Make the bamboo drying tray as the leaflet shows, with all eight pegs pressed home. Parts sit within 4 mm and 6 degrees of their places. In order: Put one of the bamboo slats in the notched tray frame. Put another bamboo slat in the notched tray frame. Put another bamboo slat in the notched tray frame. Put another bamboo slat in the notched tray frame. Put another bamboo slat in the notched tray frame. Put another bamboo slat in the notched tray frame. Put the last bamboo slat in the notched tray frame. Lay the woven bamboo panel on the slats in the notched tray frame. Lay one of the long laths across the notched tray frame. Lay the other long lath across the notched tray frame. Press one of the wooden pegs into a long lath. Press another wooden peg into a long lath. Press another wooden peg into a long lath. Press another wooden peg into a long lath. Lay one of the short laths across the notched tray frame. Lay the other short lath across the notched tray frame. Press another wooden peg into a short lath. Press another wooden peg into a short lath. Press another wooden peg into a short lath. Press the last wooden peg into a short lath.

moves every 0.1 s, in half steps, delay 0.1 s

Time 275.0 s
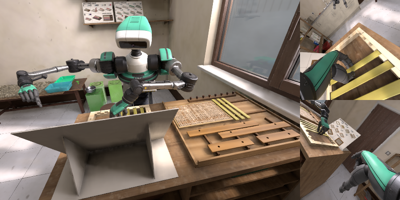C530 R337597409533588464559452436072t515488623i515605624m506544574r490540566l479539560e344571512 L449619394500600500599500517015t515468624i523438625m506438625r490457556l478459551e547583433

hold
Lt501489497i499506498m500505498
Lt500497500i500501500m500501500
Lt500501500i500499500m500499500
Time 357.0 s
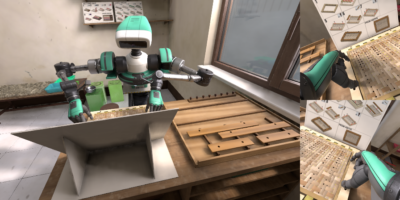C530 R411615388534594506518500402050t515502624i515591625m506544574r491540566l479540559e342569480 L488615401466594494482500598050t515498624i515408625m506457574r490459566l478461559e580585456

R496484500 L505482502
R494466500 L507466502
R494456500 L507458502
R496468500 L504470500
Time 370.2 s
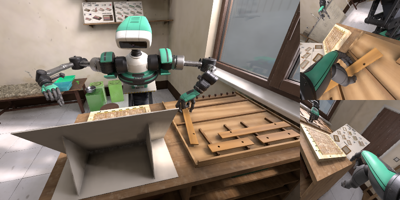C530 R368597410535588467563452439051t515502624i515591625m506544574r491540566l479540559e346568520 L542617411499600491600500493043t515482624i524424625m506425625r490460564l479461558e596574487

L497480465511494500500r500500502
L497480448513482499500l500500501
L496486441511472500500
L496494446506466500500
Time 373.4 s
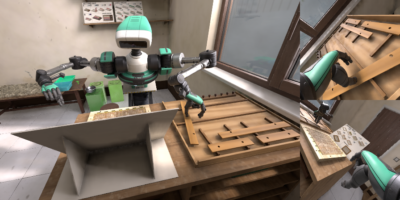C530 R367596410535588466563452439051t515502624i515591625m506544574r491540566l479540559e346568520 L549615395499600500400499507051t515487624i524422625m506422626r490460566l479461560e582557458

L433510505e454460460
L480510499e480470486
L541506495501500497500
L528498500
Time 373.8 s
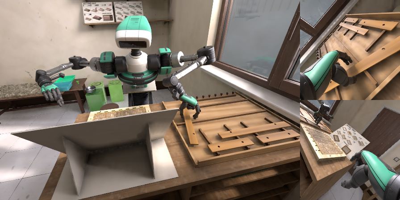C530 R367597410535588467563452439051t515502624i515591625m506544574r491540566l479540559e346567520 L544617395500600500400500507048t515484624i524422625m506422626r490460566l479461560e578551454

L474498506
L455502505
L468504502
L487504501
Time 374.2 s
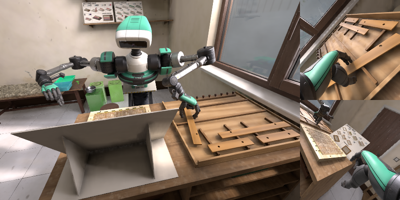C530 R367597410535588467563452439051t515502624i515591625m506544574r491540566l479540559e346567520 L541617396500600500400500507048t515484624i524421625m506421626r490460566l479461560e577551454

R503498501 L498504501
hold
hold
hold
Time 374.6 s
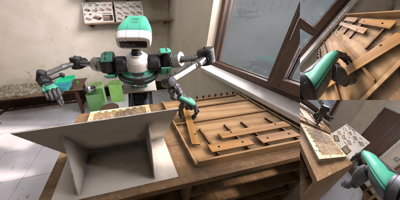C530 R368597410535588467563452439051t515502624i515591625m506544574r491540566l479540559e346567520 L541618396500600500400500507048t515484624i524421625m506421626r490460566l479461560e576551453

hold
L507498502t500497500i500503500m500503500
L511498500t500492500i500508500m500509500
L509500501t500499500i500502500m500502500
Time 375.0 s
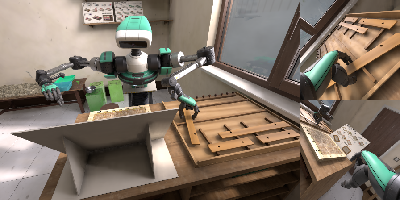C530 R367597410535588467563452439051t515502624i515591625m506544574r491540566l479540559e346567520 L541617396500600500400500507045t515483624i524423625m506423626r490460566l479461560e577551453

Lt501488498i500506499m500505498r500500498l500500499
L500496500t500499500i500503500m500503500r499500500l501500500
L500488500t500497500i500505500m500505500
L500472500t500498500i500501500m500501500
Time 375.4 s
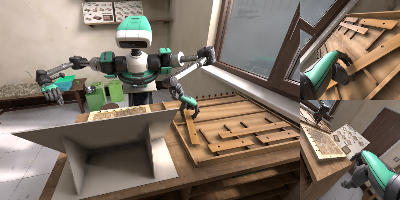C530 R367597410535588467563452439051t515502624i515591625m506544574r491540566l479540559e346567520 L542617396500600500400500507033t515477624i524429625m506429625r490460566l479461559e577552454

L497458503500502500500t502479495i499508498m500507497r500500498l500500498e501480508
L490444513500512500500t504465487i498515495m499513494r500500497e501460519
L480440527500520500500t504462484i498519494m499517493l501500497e504454526
L474458538500528500500i498520494m499519493r500500497l501500497e512470530
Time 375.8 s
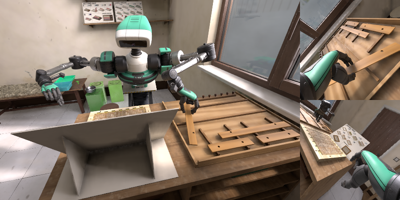C530 R368597410535588467563452439051t515502624i515591625m506544574r491540566l479540559e346567520 L541608397500600500401500513025t516471623i523433624m506429625r490460564l479461558e577547456

L468474540500534500500t502479491i499511497r500500497e515486526
L466486535500538500500t498525509i501491503m501489506r500500502l500500503
L463492527502538499500r500500504
L458494514502536499500r500499503
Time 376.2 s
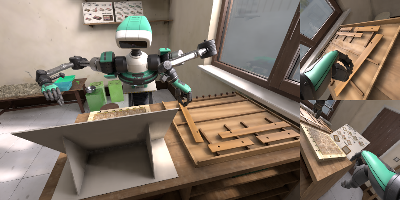C530 R368597410535588467563452439051t515502624i515591625m506544574r491540566l479540559e346568520 L534603405500600500407500537003t516457620i523439624m506440623r490460563l479461557e580543461

L456496502501536502500r500500502
L452498493501536502500t500503501
L453500488500536500500
L451500485500536500500e484488487
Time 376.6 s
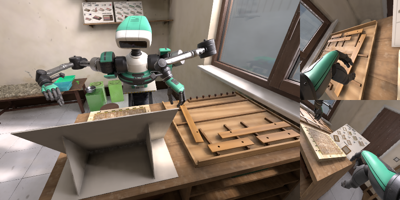C530 R368597410535588466563452439051t515502624i515591625m506544574r491540566l479540559e346568520 L524602405500600500420500560025t515473624i524433625m506433625r490460566l479461559e579542460

L451500485500538500500
L451498485500538500500
L450500483501536502500
L444500477501536504500
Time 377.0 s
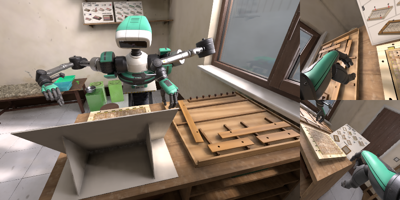C530 R367597410535588466563452439051t515502624i515591625m506544574r491540566l479540559e346567520 L514602402501600501440500580025t515474624i524433625m506433625r490460566l479461560e576541457

L435502470501534504500
L424504459503528503500
L416504449505522502500
L414504444508518503500
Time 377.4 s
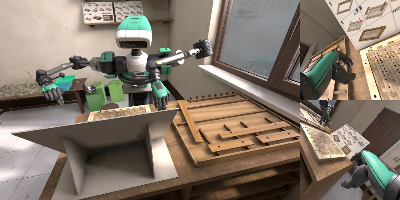C530 R368597410535588466563452439051t515502624i515591625m506544574r491540566l479540559e346567520 L499603394500600503459497591025t515474624i524433625m506433625r490460566l479461560e569541451

L415506443509514505500
L415506443509514505500
L415504443508512503500e419510459
L415504441508512503500e415512464
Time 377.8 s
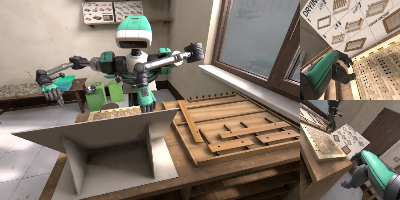C530 R368597410535588467563452439051t515502624i515591625m506544574r491540566l479540559e346567520 L481604383498599511470489595025t515474624i524433625m506433625r490460566l479461560e554543440

L417504440506512504500e412518468
L417508442506512504500e413524474
L424512448506512504500
L442526461506508504500
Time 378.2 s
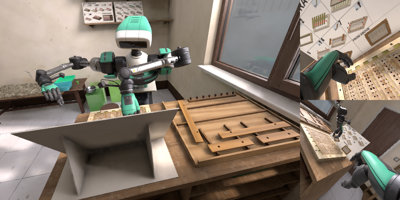C530 R367597410535588466563452439051t515502624i515591625m506544574r491540566l479540559e346568520 L464605370498599517479483596025t515474624i524433625m506433625r490460566l479461560e535547433

L462536474503504503500
L482536488
L496528495
L502514499498500501500
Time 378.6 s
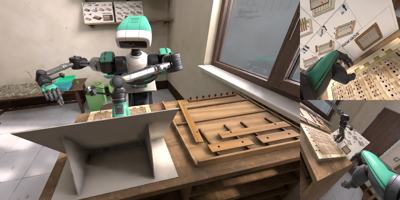C530 R367597410535588467563452439051t515502624i515591625m506544574r491540566l479540559e346567520 L456612366497598520482480596025t515474624i524433625m506433625r490460566l479461560e524553430

hold
L501500502
hold
hold
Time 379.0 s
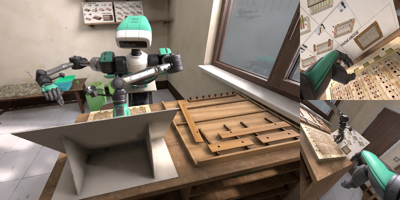C530 R367597410535588467563452439051t515502624i515591625m506544574r491540566l479540559e346567520 L457613366497598519483481597025t515474624i524433625m506433625r490460566l479461560e524554430

hold
L503480501t500506500i500494501m500494500
L509462505t500508500i500491501m500491500
L533460524496496500500i500493500e542466509
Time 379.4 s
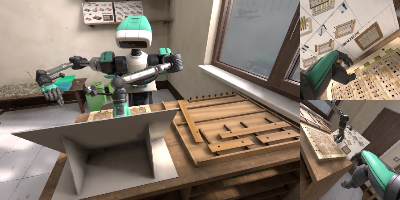C530 R367597410535588467563452439051t515502624i515591625m506544574r491540566l479540559e346567520 L457611366497598519482481597031t515476624i524430625m506430625r490460566l479461560e525554430

L560470543493490498500t500504500e573458517
L582482556492486497500
L590492559492486497500
L593498562492486497500
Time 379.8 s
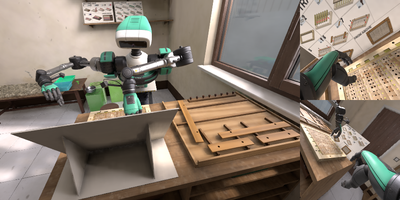C530 R367597410535588466563452439051t515502624i515591625m506544574r491540566l479540559e346567520 L470606375497599513475486596042t515482624i524425625m506424625r490460566l479461560e538546433

L593498562492486497500e591484542
L593498562491486495500e585482546
L592498565491486495500e582490550
L594500564492482497500e577496554
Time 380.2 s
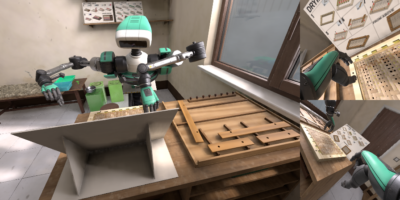C530 R367597410535588466563452439051t515502624i515591625m506544574r491540566l479540559e346567520 L489605388498600505466494594042t515482624i524425625m506424625r490460566l479461560e557543442

L594498560492480497500e574502557
L588500549496474495500e558504548
L577498537499466496500e541500538
L564500527499462498500
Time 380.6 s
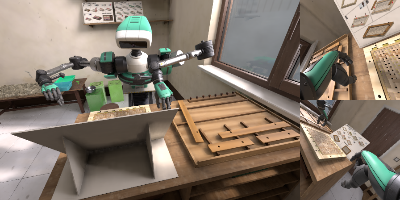C530 R368596410535588466563452439051t515502624i515591625m506544574r491540566l479540559e346568520 L508605399500600500450500587042t515482624i524425625m506424625r490460566l479461560e573543453

L556500521502462499500
L551500516502462499500
L551502515501462497500
L551502516501462497500
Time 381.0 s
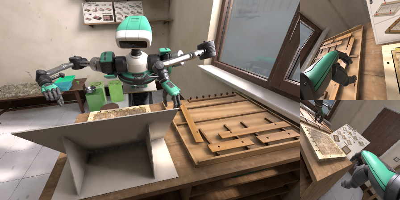C530 R367597410535588467563452439051t515502624i515591625m506544574r491540566l479540559e346568520 L520605403499600500429500570042t515482624i524425625m506424625r490460566l479461560e578544458

L550500517502462499500e512500515
L547500512500462500500
L545500506500462500500
L539502495502462499500
